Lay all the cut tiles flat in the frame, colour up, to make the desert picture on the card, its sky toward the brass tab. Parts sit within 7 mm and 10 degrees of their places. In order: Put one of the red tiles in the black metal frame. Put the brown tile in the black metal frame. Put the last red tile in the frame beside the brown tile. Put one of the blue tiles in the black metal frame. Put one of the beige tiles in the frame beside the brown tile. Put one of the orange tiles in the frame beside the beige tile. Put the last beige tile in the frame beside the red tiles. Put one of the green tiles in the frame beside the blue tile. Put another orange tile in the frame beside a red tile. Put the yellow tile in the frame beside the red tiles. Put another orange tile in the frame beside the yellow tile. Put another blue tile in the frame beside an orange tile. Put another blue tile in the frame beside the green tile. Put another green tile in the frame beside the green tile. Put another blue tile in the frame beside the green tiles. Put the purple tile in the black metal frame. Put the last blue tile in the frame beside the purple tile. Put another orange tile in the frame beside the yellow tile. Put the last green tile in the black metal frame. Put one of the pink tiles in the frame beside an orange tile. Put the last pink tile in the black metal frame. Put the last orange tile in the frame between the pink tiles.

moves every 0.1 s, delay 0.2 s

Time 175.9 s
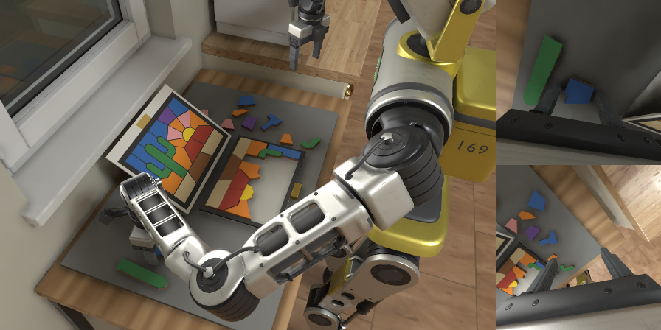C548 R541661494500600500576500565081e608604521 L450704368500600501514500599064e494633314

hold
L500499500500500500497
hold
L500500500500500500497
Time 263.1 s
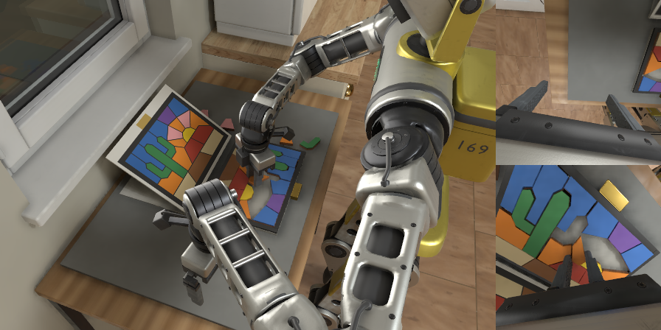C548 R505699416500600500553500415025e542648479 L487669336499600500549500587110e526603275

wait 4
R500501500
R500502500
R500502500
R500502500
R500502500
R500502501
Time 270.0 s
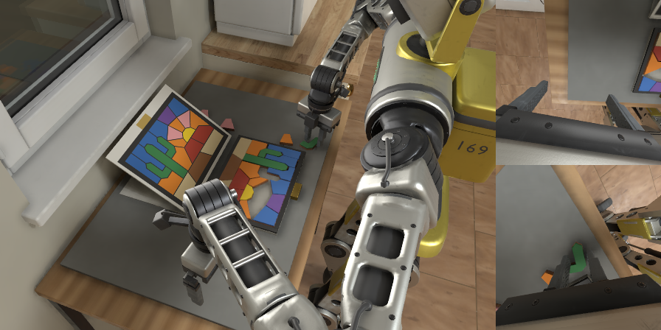C548 R549703456500600500576500435032e587634516 L487669336499600500549500587110e526604275

hold
R500501500
hold
hold
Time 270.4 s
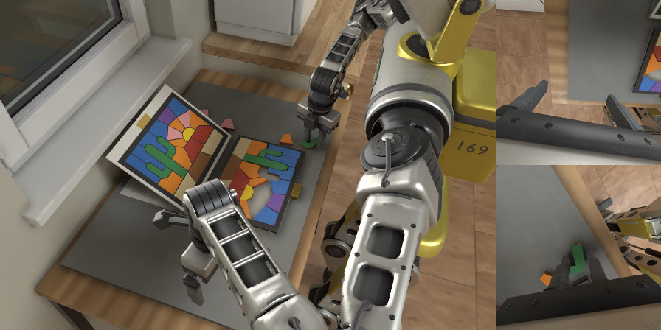C548 R549704456500600500576500435032e587634516 L487669336499600500549500587110e526604275

R500500500500501500497
hold
R500500500500500500497
R500500500500500500497
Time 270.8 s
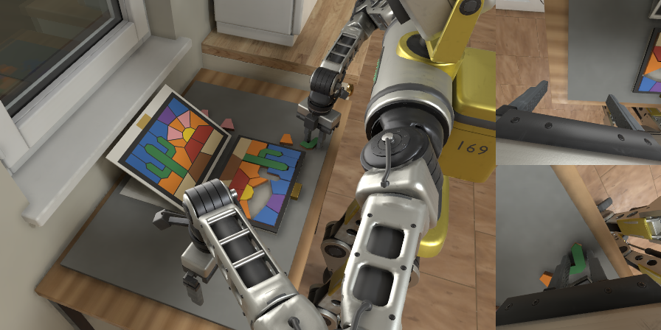C548 R549704456500600500576500435030e587634516 L487669336499600500549500587110e526604275

R500500500500500500497
R500500500500500500497
R500500500500500500497
R500500501500500500497
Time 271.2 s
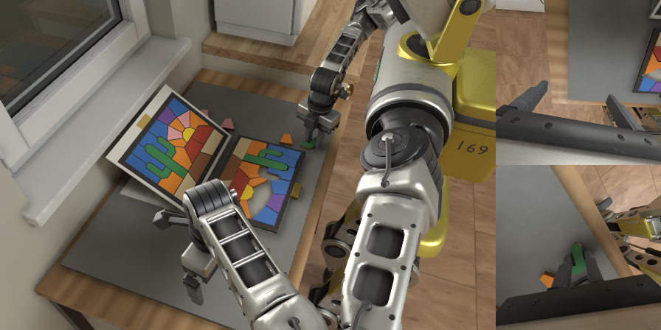C548 R549704456500600500576500435024e587634516 L487669336499600500549500587110e526604275

R500500501500500500497
R500500500501500500497
R500500500501500500497
hold
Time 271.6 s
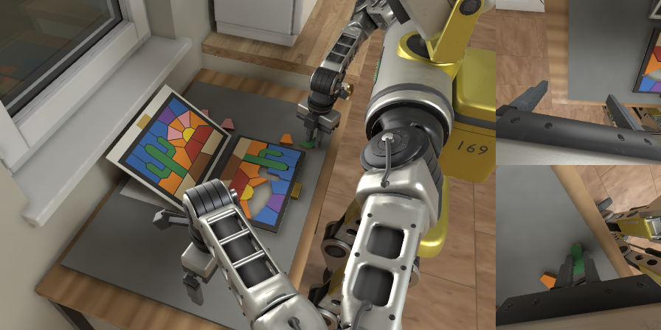C548 R549704456500600500576500435019e587634516 L487669336499600500549500587110e526604275

R500500500500500501497
hold
hold
hold
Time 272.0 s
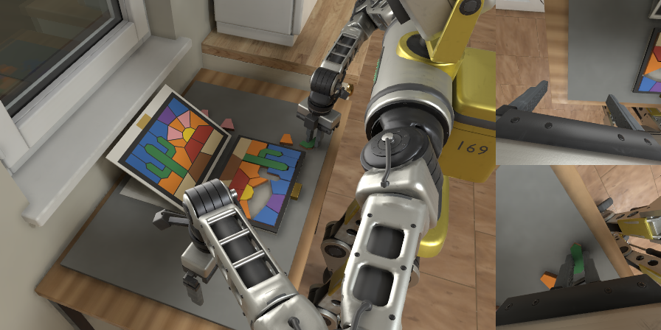C548 R549704456499600500576501435018e587634516 L487669336499600500549500587110e526604275

R500493500
R499487500
R493485495500503500500
R488488490500507499500
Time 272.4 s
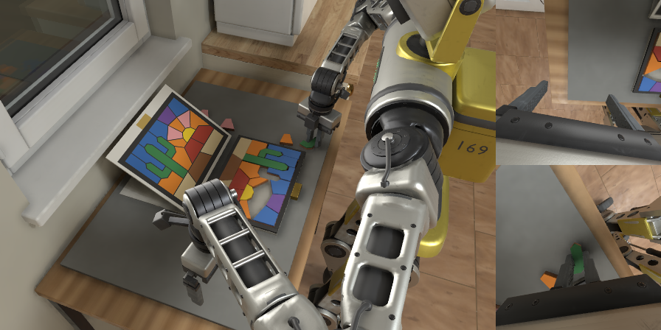C548 R549703456499600500576501435018e587634516 L487669336499600500549500587110e526604275

R483491484500511499500
R482494482500516500500
R482496483500519500500
R482497484500519500500
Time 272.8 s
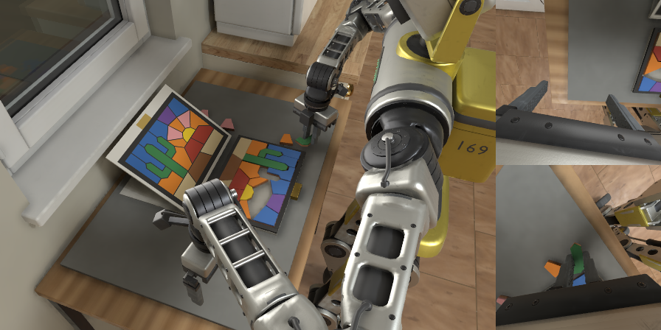C548 R544698452500600500569500428018e581637514 L487669336499600500549500587110e526604275

R484498484500519500500
R485497484500519501500
R485498484500519501500
R484498484500519500500
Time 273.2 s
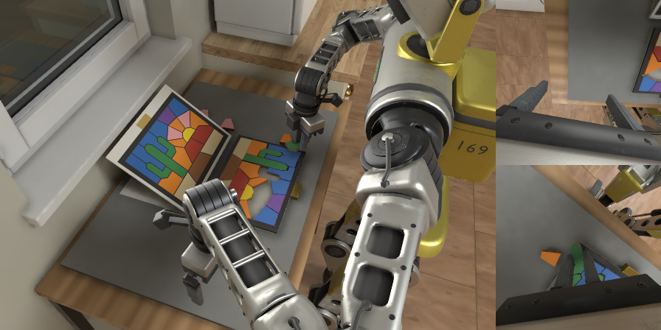C548 R537696445500600500546500411018e572643508 L487669336499600500549500587110e526604275

R485498484500519500500e483509484
R485498484500519500500
R485499484500519500500
R485500483500519501500e483506484
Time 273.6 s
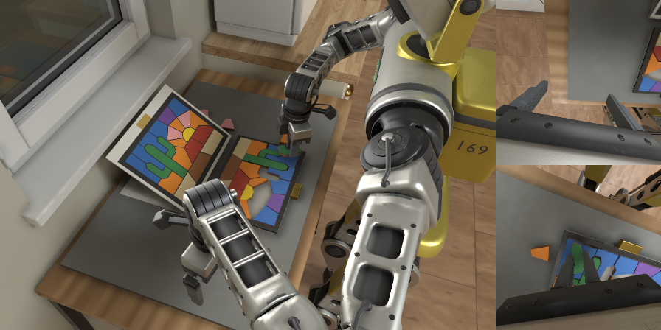C548 R530696438500600500519500402018e565649501 L487669336499600500549500587110e526603275

R483500483500519501500e480501486
R482500483499519500500
R484501484499517500500e483500485
R487502485500514500500e483497488
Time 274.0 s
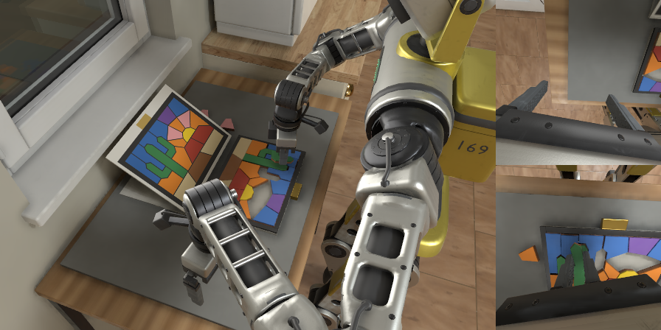C548 R524695431499600501491501400018e557651494 L488669336499600500549500587110e526603275

R489503487500509501500
R490504489500505501500
R493505492500502500500
R496505495
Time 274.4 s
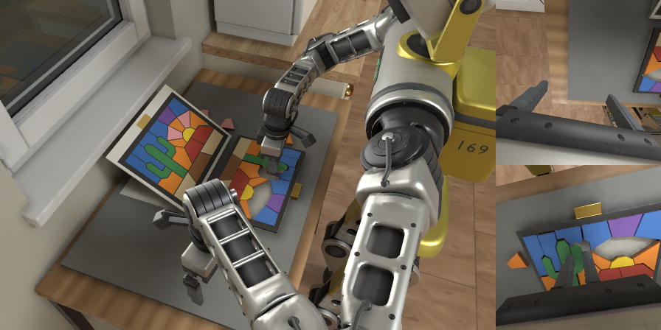C548 R518696424500600500470500405018e551651488 L487669336499600500549500587110e526603275

R499504498
hold
hold
hold
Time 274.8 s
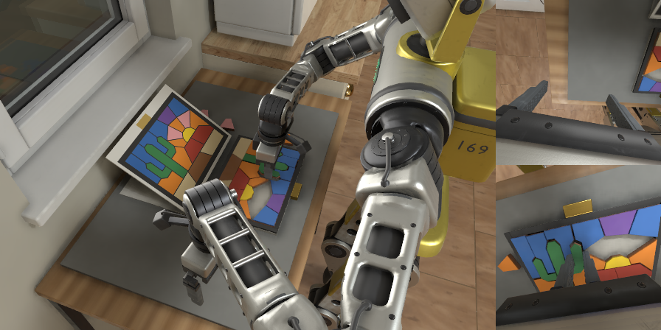C548 R516698422500600500468500405018e550652485 L487669336499600500549500587110e526603275

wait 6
R499500500500501500500
R499501500
hold
R500501500
R500501500
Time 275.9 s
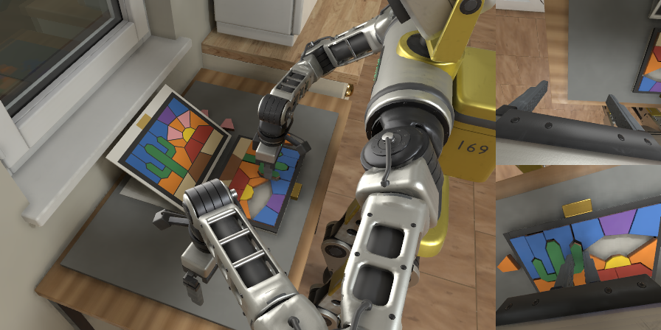C548 R516698422500600500467500405018e550652485 L487669336499600500549500587110e526603275

R500501500
hold
hold
hold
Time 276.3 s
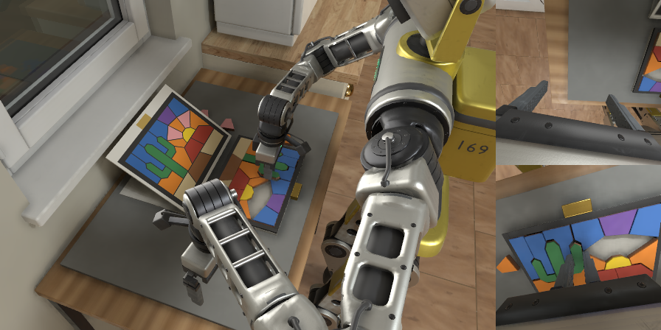C548 R516699422500600500467500405018e550652485 L487669336499600500549500587110e526603275

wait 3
R500501500
R500502500
R501503500
hold
R500502501
hold
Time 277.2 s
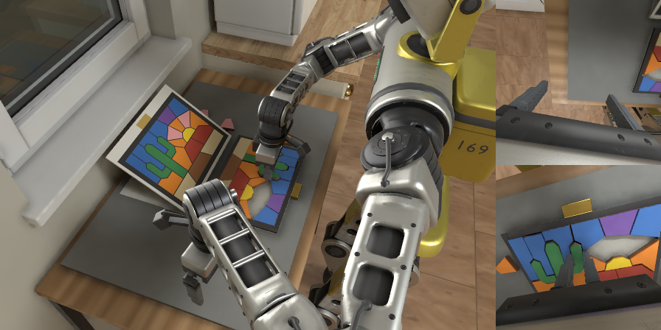C548 R516700422500600500468500405018e550652485 L487669336499600500549500587110e526603275

R500501500
hold
R500500500
hold
hold
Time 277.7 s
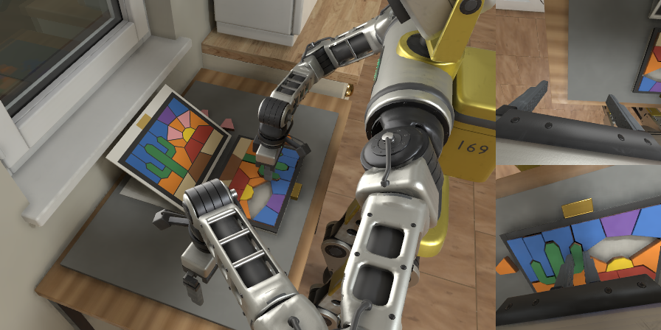C548 R516700422500600500467500405018e550653485 L487669336499600500549500587110e526603275

hold
hold
R500500500500500499507
hold
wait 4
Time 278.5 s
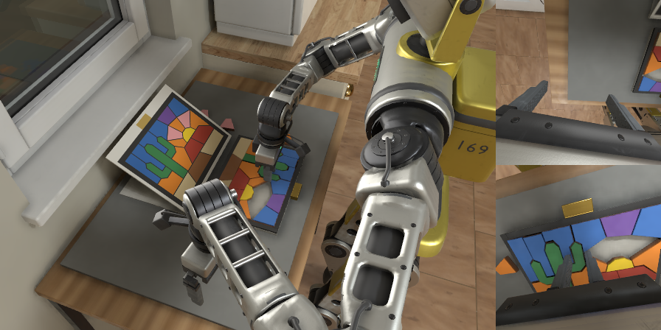C548 R516700422501600500467500405025e550653485 L487669336499600500549500587110e526603275

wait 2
R500493500
R500487502
R501484510500502500500
R503486519500505500500
R504489527500511500500
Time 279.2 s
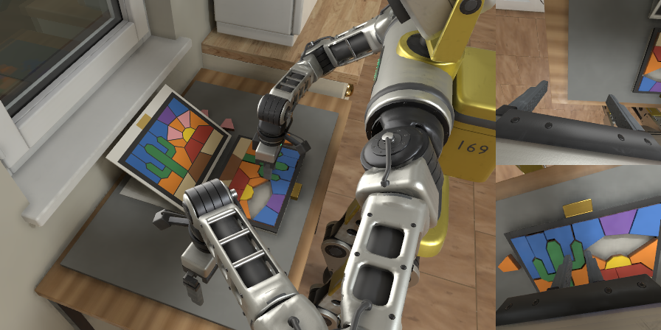C548 R516697422500600500468500405025e549652485 L487669336499600500549500587110e526603275

R503493531500515500505
R502496533501518500500
R501497532501519500500
R499497531500519500500
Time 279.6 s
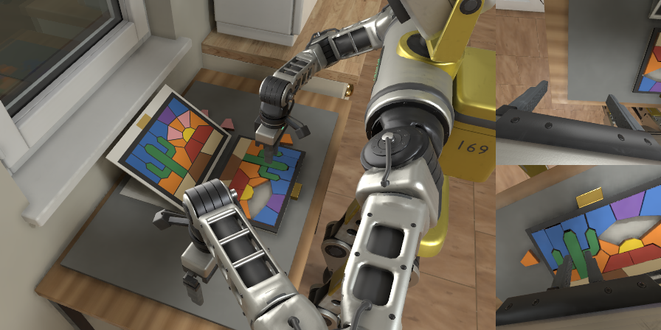C548 R517693433500600500454500411030e555649493 L487669336499600500549500587110e526603275

R498498530500519500500
R497499529500519500500
R496499528500519500504
R495499527500519500500
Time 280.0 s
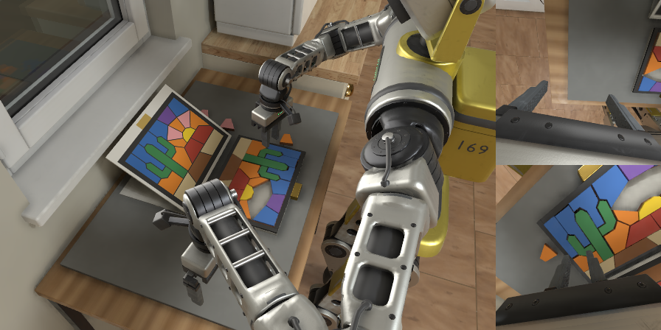C548 R516691446500600500431500428030e562647501 L487669336499600500549500587110e526603275

R493500526500519500503
R492501526500519500500
R491501525500519500500
R490500524501519500500
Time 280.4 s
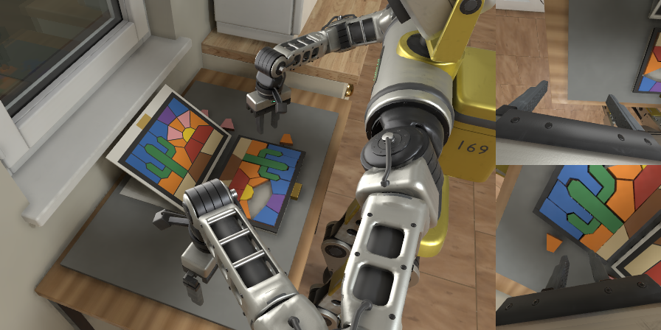C548 R514691458500600500413500450036e568645505 L488669336499600500549500587110e526603275

R489500524501518500505
R488501523500518500500
R488502522500519500500
R486502521500519500500
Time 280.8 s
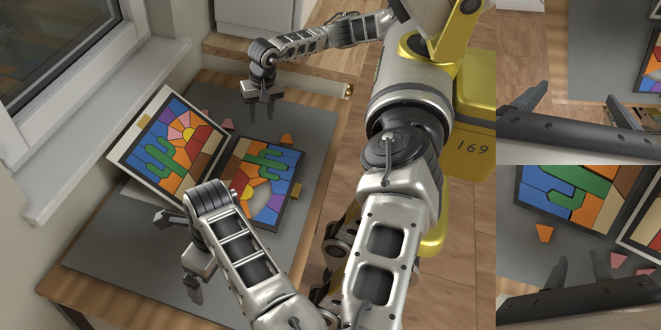C548 R510691468500600500403500476041e570644507 L487669336499600500549500587110e526603275

R483502520500519501504
R481502519501519501500
R479502518501519500503
R477503517500519500500
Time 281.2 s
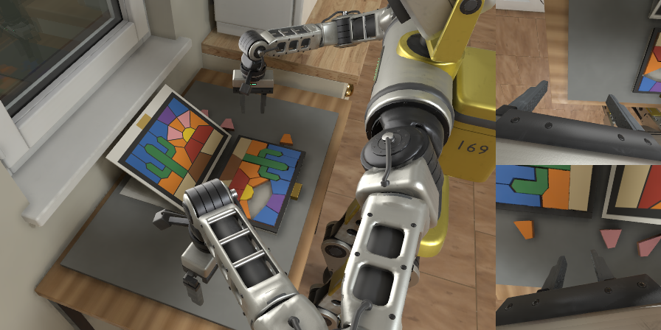C548 R504692478500600500400500505045e569643507 L487669336499600500549500587110e526603275

R476504515500518500500
R472505512500518500500
R470505510501518501504
R472504506501515501500
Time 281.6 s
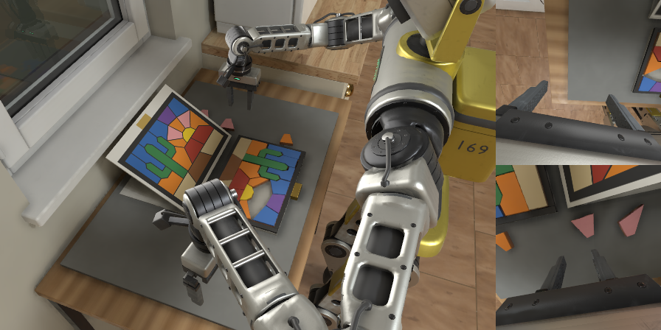C548 R494693485501600500405501532048e563644504 L487669336499600500549500587110e526603275

R474504503500511501500
R469507500500506500500
R463509497
R468508495
